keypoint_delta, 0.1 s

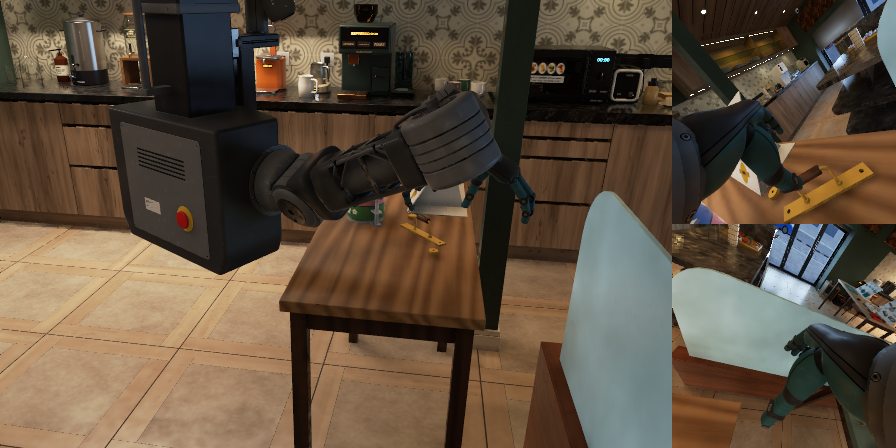R 315 385 1033, 5 99 13, 90 1 -43, 96, tips 15 -12 123, 21 106 124, 4 106 125, -13 107 122. L 252 539 1527, 42 87 26, -76 49 -43, 51, tips 15 -2 124, 15 -92 125, 6 -43 74, -10 -40 66. Base. Camera 1438, 0 38 93, 100 0 0

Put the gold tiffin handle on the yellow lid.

R500500500499500500499500500 L501523500504499499496504498t500500500i500500500m500500500r500500499 B500500500
